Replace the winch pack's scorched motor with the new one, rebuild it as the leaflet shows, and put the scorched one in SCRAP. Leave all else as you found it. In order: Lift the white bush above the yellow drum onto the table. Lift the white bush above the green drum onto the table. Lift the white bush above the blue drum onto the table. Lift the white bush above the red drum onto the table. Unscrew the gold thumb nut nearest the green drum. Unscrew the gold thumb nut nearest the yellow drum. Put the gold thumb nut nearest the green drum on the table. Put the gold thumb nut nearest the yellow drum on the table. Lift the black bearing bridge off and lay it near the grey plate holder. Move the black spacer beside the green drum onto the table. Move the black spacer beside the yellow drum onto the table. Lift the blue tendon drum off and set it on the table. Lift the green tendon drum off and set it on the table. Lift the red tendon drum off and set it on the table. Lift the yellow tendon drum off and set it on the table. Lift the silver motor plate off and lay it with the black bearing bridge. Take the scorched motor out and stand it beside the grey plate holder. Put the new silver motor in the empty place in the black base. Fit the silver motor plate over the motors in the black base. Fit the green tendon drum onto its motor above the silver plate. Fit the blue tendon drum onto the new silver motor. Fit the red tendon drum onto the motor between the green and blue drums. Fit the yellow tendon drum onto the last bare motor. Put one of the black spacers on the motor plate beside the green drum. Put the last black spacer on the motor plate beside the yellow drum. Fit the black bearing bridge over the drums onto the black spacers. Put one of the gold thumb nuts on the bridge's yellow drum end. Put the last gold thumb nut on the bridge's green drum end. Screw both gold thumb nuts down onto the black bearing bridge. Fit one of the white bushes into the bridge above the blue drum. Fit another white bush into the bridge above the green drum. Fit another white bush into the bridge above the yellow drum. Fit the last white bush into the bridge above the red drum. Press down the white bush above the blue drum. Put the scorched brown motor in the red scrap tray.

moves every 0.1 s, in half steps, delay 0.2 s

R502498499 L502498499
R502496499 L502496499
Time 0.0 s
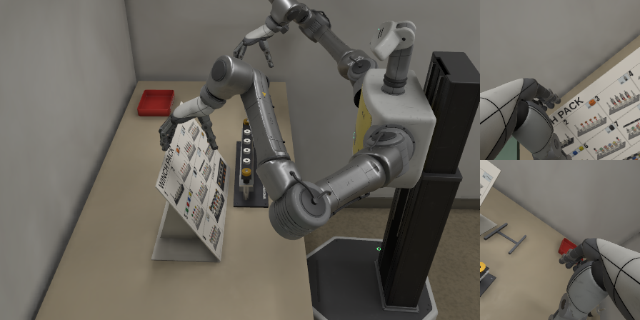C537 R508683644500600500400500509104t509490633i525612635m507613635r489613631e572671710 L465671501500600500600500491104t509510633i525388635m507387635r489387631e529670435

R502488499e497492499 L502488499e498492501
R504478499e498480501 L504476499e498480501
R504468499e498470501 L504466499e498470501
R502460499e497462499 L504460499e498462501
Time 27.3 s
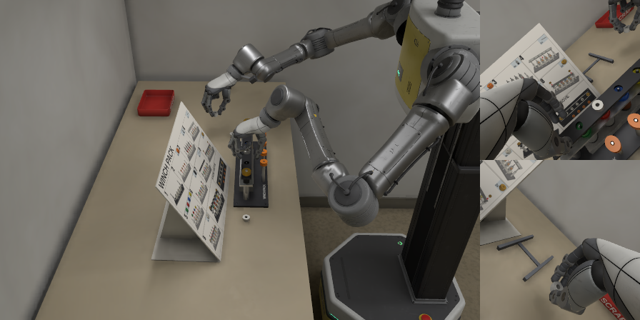C537 R472721625488599498405488473012t516537634i526564635m506565636r489546560e573680686 L502710544500600500598500481032t515473634i526426636m507425635r489457571e565687462

R468568557499496504500t501519493m500491496 L500502546500498500500
R475570544501496504500t501519493 L500502546500496500500
R488556522t501518493 L499502542
R499534504501500502500t501514495i499492497m500493497 L500502535
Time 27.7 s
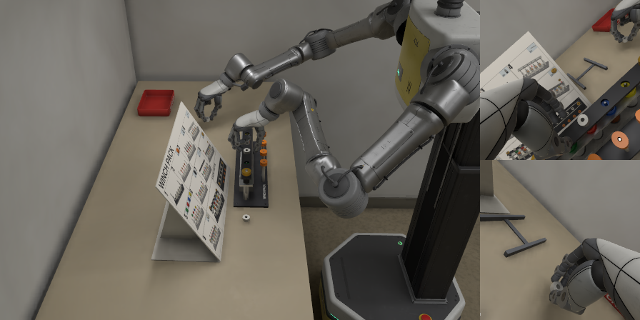C537 R464737639486599496406485469012t516537634i526564635m506565636r489546560e575681686 L502711555500600500598500483032t515473634i526426636m507425635r489457571e561689471

R503516497t500505499i500497499m500498499 L503500524
R503504495t500500501i500501500m500501500 L504498513502498501500
Rt500499500 L502498506
Ri499501500m500501500 L502500499500500500500
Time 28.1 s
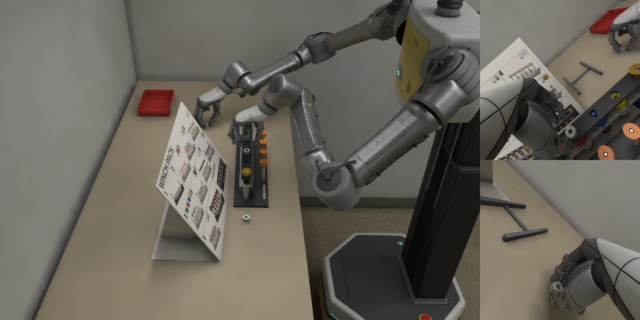C537 R463743641485599497407485468013t516536634i526564635m506566636r489546560e575684684 L502711562500600500599500484032t515473634i526426636m507425635r489457571e558690479

Rt500499500i499501500
Rt500497500i500503500m500503500
Rt499492500i500507500m500507499r500499503
Rt498487500i500511500m500511499r500498506
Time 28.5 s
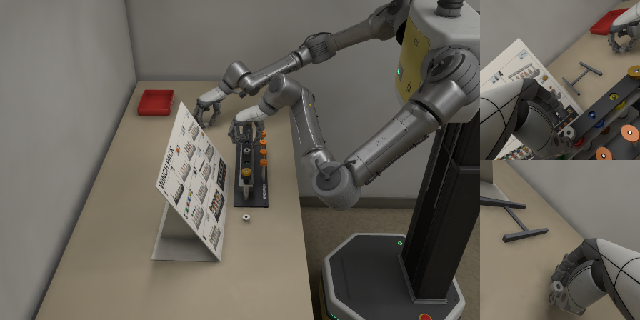C537 R463743641485599497406485468016t516535634i526567636m506568636r489546560e575684684 L502712562500600500599500484032t515473634i526426636m507425635r489457571e558690480

Rt497484500i500510500r500498508 L501498498
Rt497485500i500505500m500505500r500498507 L501498496
Rt498487500m500501500r500499505
hold
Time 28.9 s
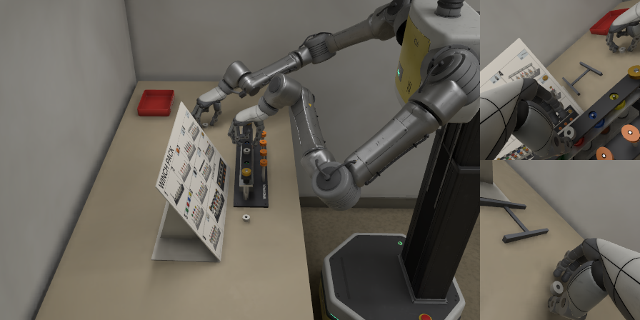C537 R462743641485599497406485468036t515526633i526578636m506578635r489544567e575684684 L502712562500600500599500484032t515473634i526426636m507425635r489457571e558690480

L502498499
Rt499494501r500500501
Rt499495501 L502506499501500502500
Rt499496501 L502518499501500504500
R504504501t499497501 L502528499502500506500t501497500i500504500m500503500e512510492
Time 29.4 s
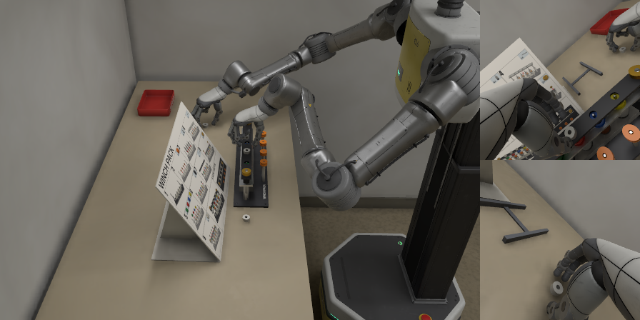C537 R462743641485599497406485468043t514520633i526578636m506579635r489543571e575684684 L502712562500600500599500484032t515473634i526426636m507425635r489457571e558690480

Rt499497501 L502532499502500508500t501495500i500505500m500505500e514510492
Rt500498501 L501524498i500506500
Rt500498501 Lt501496500i500506500m500505500
L502502499t501497500i500506500m500505500
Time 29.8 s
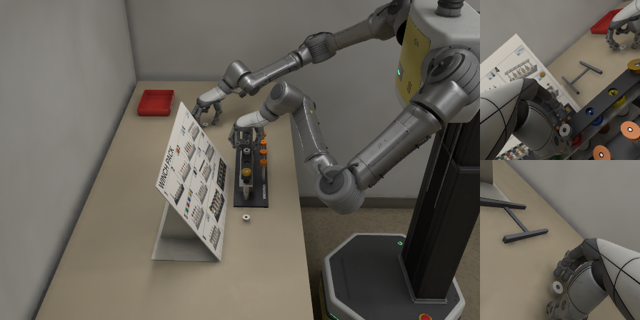C537 R463743641485599497406485468042t514520634i526578636m506579635r489543571e575684684 L502717562496600501599504484026t515471634i526429636m507428635r489457571e561692478

Rt500498501 Lt501497500i500501499m500505500
Rt500499501 Lt500501500i500503499m500501500
Lt501493498i499506498m500504498r500500499
Lt501485496i498510498m499507497r500500497
Rt500499500 Lt502480493i498513496m499510495
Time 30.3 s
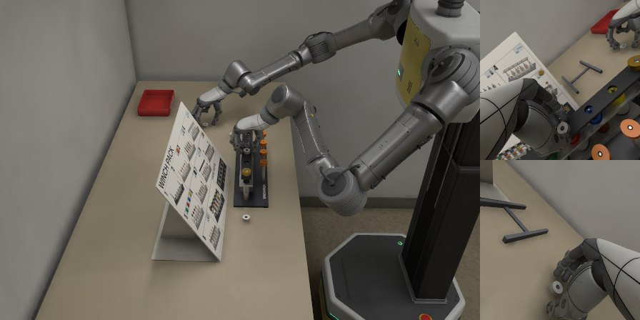C537 R463743641485599497406485468041t514521634i526578636m506579635r489543571e575683684 L501718562495600501599505484020t515468634i526432636m507432636r489457571e562693478

Rt500500501 Lt502482494r500500497
Rt500500501 Lt501482494r500500497
Rt500501500 Lt501482494r500500497
L502496499t501482494r500499497
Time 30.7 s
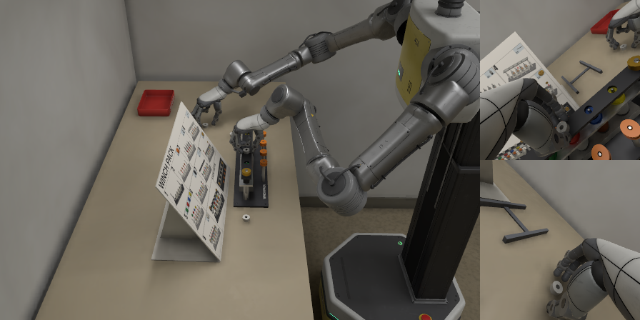C537 R463743641485599497406485468041t514522635i526578636m506579635r489543571e575683684 L501718562495600501599505484017t516465634i526432636m506432636r489457568e562693478

L502488499t501482494r500499497
Rt500501499 L502472499t501482494r500499497
L502456499t501482494i498513496m500509496r500499497
L502464499t501483494i498509497
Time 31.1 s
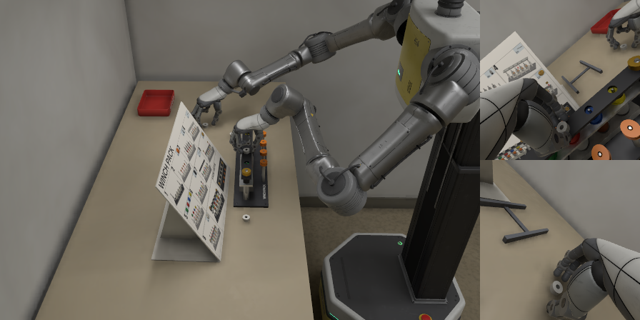C537 R463743641486599497406485468041t514522635i526578636m506579635r489543571e575683684 L501718562496600501599504485016t516465633i526433636m506433635r489456564e561693478

Rt500501500 L502482499t501483494r500499498
Lt501483494r500498499
Rt500502500 Lt501483494
Lt501483494
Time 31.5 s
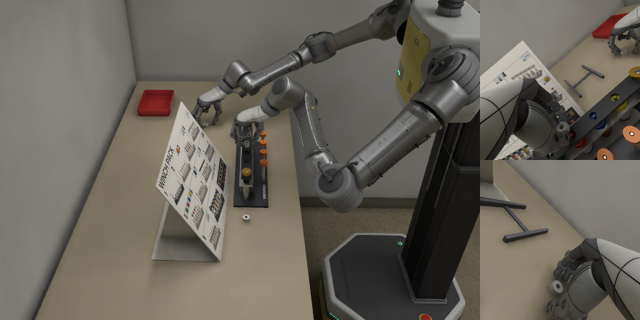C537 R463743641485599497406485468040t514522634i526578636m506579635r489543571e575683684 L502711562496600501599505484012t516464633i526436635m506435634r489455561e559690478

L500498500t501483494
Lt501483494
Rt500503500 L498498501t501483494
Lt501483494
Lt501483494
Lt501483494
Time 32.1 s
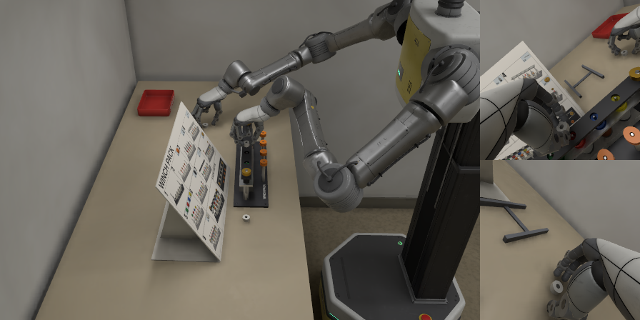C537 R463743641485599497406485468040t514522634i526578636m506579635r489543571e575683684 L501711562496600501599504484012t516463633i525436635m506435634r489453560e559690479

Lt501483494
L503500495t501483494
L509498474501506502500t501483494
L517496449501510504500t501483494
L524496423503514503500t501483494
R501502498 L529498404505520503500t501483494e558480388
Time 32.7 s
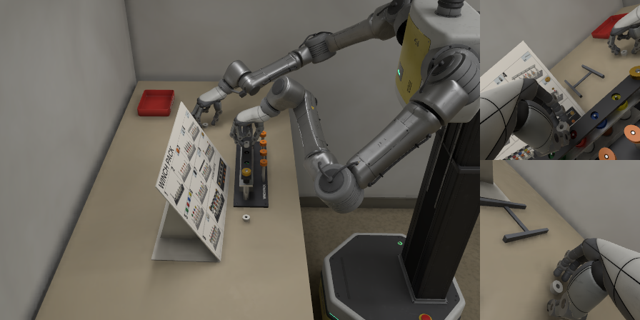C537 R463743641485599497406485468039t514523634i526578636m506579635r489543571e575683684 L502711560495600501598505482012t516463633i525436635m506435634r489453560e560690476

R501492498 L531500396505522503500t501483494e569470378
R503476495t500502500i500498500m500499500 L533500395505522503500t501483494e577464384
R513456488498508501500t500502500 L533500397505522503500t501483494e583454391
R529444477499516498500t500508499i499495499m500496499r500500498 L534506399505520503500t500483494
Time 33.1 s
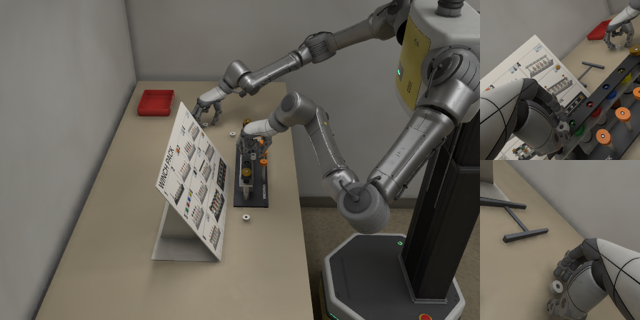C537 R463743641485599497406485468038t514524634i526578636m506579635r489543571e575683684 L507711541492600504595509469012t516463633i525436635m506435634r489453560e572687454

R545438460499522496500t500501500i500499500m501500500r500501500e509504504 L529532411505518503500t500483494m500507498
R552434450498528494500t500498500i500501500m500499500r500500501 L521562428502514501500t500483494
R556434449500530492500r500500501 L515584444502510501500t500483494
R556434447500532492500 L513596459502508501500t500483494i499508497
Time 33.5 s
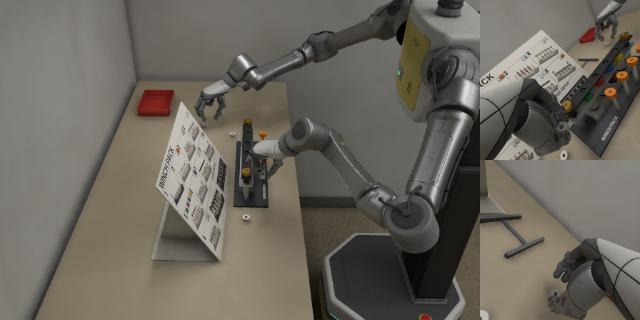C537 R468731636486599498403486478030t515529634i525574635m507576635r489543570e577684686 L514714520491599509589512455012t516463633i525436635m506435634r489453560e592677432

R557436446500532492500 L511596472501506502500t500483494
R561440445500532492500 L507588479t500483495m500508497
R561458445500534492500 L505562488500502500500t500484495
R561478443500534492500 L504536499t500488496i498506498m500506497
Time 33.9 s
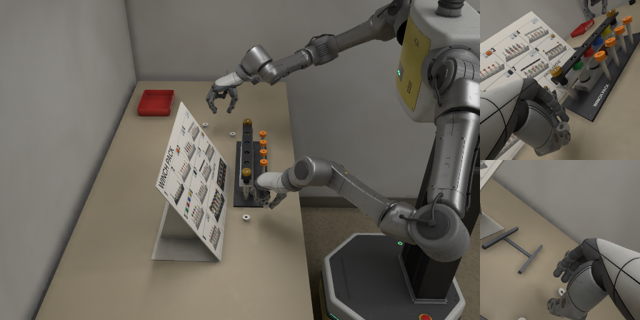C537 R481717625490600499400490502035t514525634i525577635m506576635r489543571e577686683 L516734511491599511585513450012t516463633i526436635m506434635r489453560e604680429

R561490443499534490500 L502516501t500496498i499502499m500502499
R559498446499532490500e476524436 Lt500500499i500499500m500499500
R551500452500526492500 L502500499t500501500
R540500464500520494500 Li500499500m500499500
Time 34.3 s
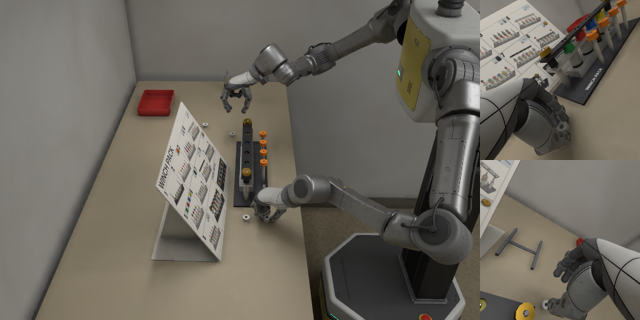C537 R494711613495600499404496528035t514525634i525577635m506576635r489543571e573692672 L517744509491599511585513449013t516464633i526435635m507434635r489453560e607684431

R522500481501512496500 Lt500501500i500499500m500499500
Lt500503500i500497500m500497500
R502498499 Lt499508500i500491500m500492500r500501503
Lt498514501i499487500m500488500r500503506
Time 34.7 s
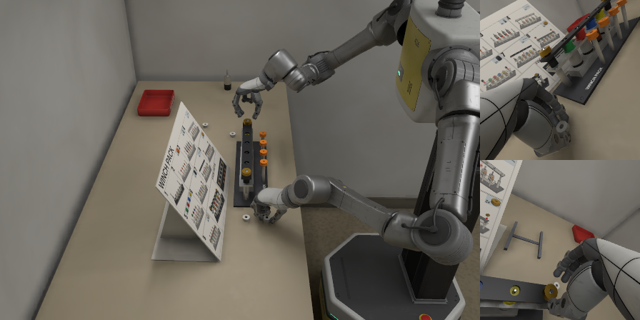C537 R502712605499600499410499543035t514525634i525577635m506576635r489543571e571696663 L517744509491599511585513449016t516465633i526433635m506432635r489453560e607684431

Lt497516501i499491500m500492500r500503507
L502500501t497515501r500502507
L502500501t498513501
L502490501t498511501r500500503
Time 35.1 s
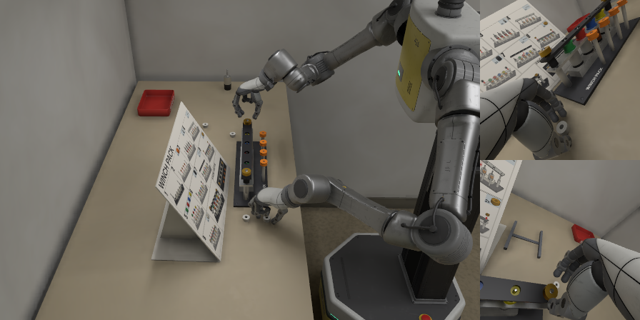C537 R502711605500600500410500543035t514525634i525577635m506576635r489543571e571696663 L517743509491599511585513449035t515473633i526422635m507422635r489456566e606684431

L502476501t499503501i500501500m500501500
L498452507t501495500
L494432514498498501500t501486499i500503500m500503500r500500499
L488418524497496497500t501497500i500501500m500501500r500500501
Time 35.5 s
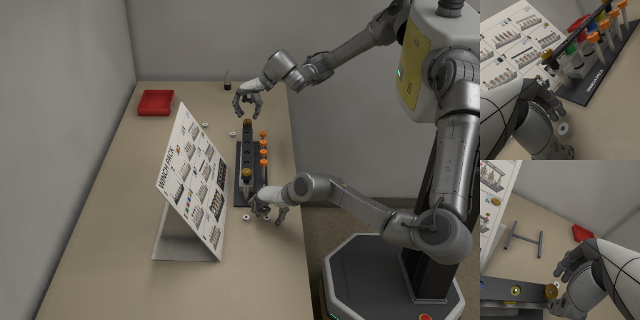C537 R502712605500600500410500543035t514525634i525577635m506576635r489543571e570696662 L517741509491599511585513449047t513485634i525422635m507421635r489456571e606683430

L482408530497496497500t500497500
R501500502 L477408538495496497500t500496500i500502500m500502500r500500501
R502500501502500499500 L473416545495496495500t501487498i500506499m500506499r500500497e421470521
L461442561491494492500t500499500i500500501m501500500r501500500
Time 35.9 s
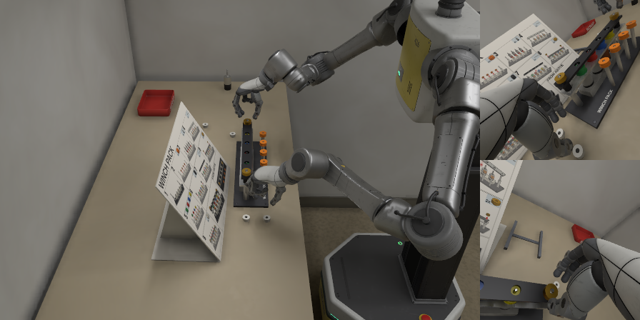C537 R502711605500600500410500543035t514525634i525577635m506576635r489543571e570696662 L514724513492599509586512451037t514477634i525423635m506423635r489456571e598677429

L452470574489490491500t499504501i500498501m500498501
R501500502 L456488571490492493500t499507501m500496501r500500502
L468496555492494494500
L485496529
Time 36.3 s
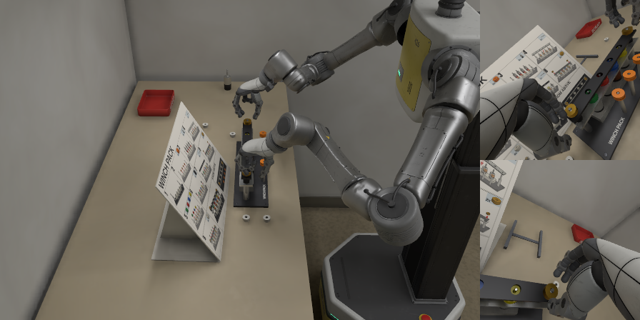C537 R503712605500600501410500543035t514525634i525577635m506576635r489543571e570696662 L506712525497600503589504455031t515472634i525425636m507425635r490457571e578675439

L498496509
hold
hold
hold
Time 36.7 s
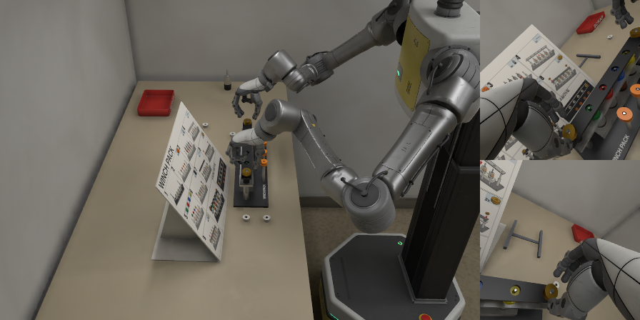C537 R502712605500600501410500543035t514525634i525577635m506576635r489543571e570696662 L501712533500600500590500457036t514475634i525424636m507423635r489456572e570676447

hold
L502500501
hold
hold
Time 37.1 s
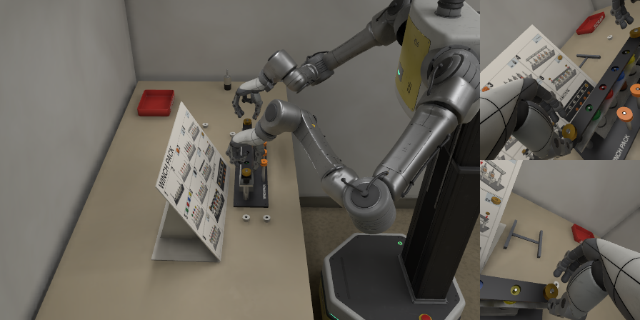C537 R502712605500600501410500543035t514525634i525577635m506576635r489543571e570696662 L501712533500600500590500457036t514475634i525424636m507423635r489456572e570676447

hold
R501510502 L502510501
R501522502t500501500i500498500m500499500 L502522501t500498500i500504499m500502500
R502526501t501504500i500495500m500496500 L502526501t501495500i500507499m500505500
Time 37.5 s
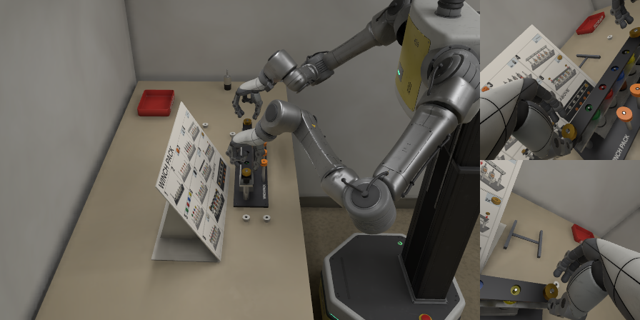C537 R502712605500600500410500543035t514525634i525577635m506576635r489543571e570696662 L501712533500600500590500457036t514475634i525424636m507423635r489456572e570676447

R504524499498500501500 L502522501m500505500
R502514499t501504500i500495500m500496500 L502514501t501496500i500504500m500505500
Rt500503500i500495500m500496500 Lt501496500i500504500m500505500
Rt500503500i500495500m500496500 Li500504500m500505500
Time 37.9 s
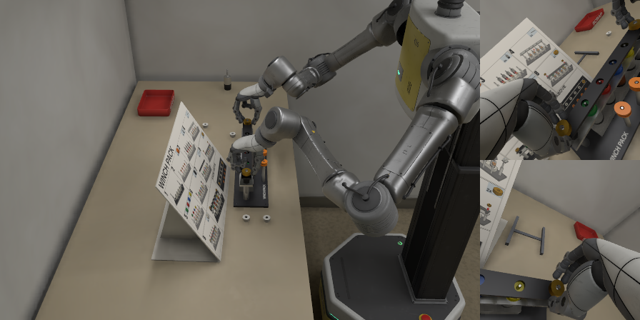C537 R502718605500600500410500543028t515528634i525572635m506573635r489543571e573698663 L501718533500600500590500457026t515471634i525430635m507428635r489456572e572679448

Rt500503500i500495500m500496500 Lt501496500i500499500m500501500
Rt500503500i500499500m500496500 Lt500495498i499502499m500503498r500500499
Rt500505499i499497499m500498499 Lt501484495i499507497m500508496r500500497
Rt501515496i499492497m500494497r500500497 Lt502475491i498513496m499513494
Rt502523492i498487496m500490495 Lt502474491i498514496m499514495r500500497
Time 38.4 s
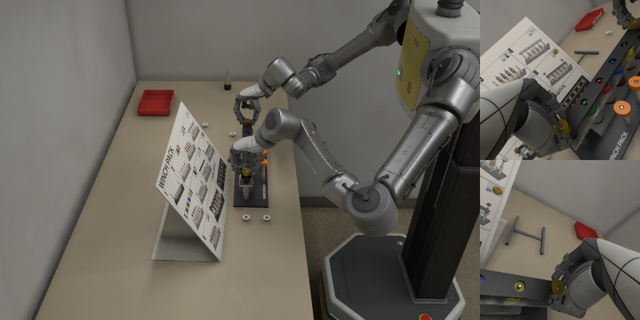C537 R502718605500600500410500543022t515531634i526568636m506569636r489543571e573698663 L501718533500600500590500457021t515468634i525431635m507430635r489456571e572680448

Rt501518495i499490497m500492497r500500497 Lt502475491m499513495r500500497
Rt501518495i498490497m500491497r500500497 Lt502475491r500500497
Rt501518495r500500497 Lt502475491r500500497
Rt501518495r500500497 Lt502475491r500499497
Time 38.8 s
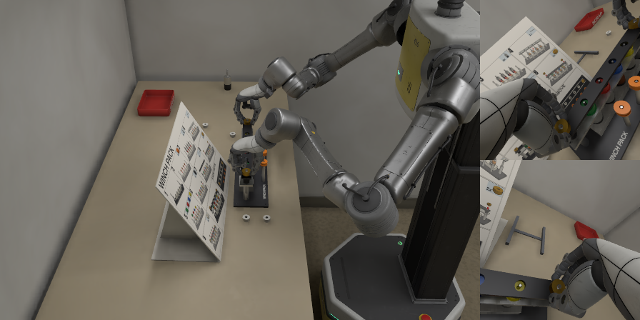C537 R502718605500600500410500543018t516533634i526567635m506568635r489543568e573698663 L501718533500600500590500457018t516467634i525433635m506432635r489456567e572680448

Rt501518494r500501497 L502496501t502475491r500499497
R502496499t501518494r500501497 Lt502475491r500499497
Rt501518494r500501497 Lt502475491r500499497
Rt501518494r500501497 Lt502475491
